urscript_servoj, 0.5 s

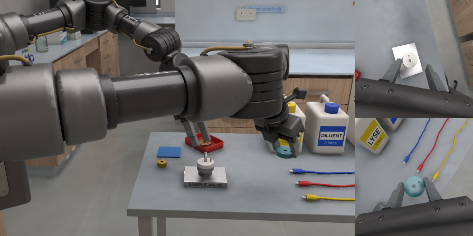R joints 91 12 -97 60 -60 -14 -56, 756 -114 128, 51 11 -86, 20 -98 0, 46. L joints 104 19 -119 90 -36 14 -72, 602 52 123, 12 -46 -88, -87 -48 13, 58. Torso joints 752. Camera 89 -722 537, 46 81 -35, 87 -49 0
servoj([1.5948, 0.2094, -1.6874, 1.0493, -1.0409, -0.2429, -0.9720]) # right
rq_move(147) # right
servoj([1.8124, 0.3332, -2.0829, 1.5688, -0.6332, 0.2444, -1.2543]) # left
rq_move(121) # left
set_torso([0.752])

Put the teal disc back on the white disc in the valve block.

servoj([1.5933, 0.2106, -1.6877, 1.0515, -1.0393, -0.2448, -0.9715]) # right
rq_move(170) # right
servoj([1.7979, 0.3521, -2.0164, 1.5994, -0.8378, 0.2175, -0.6056]) # left
set_torso([0.754])
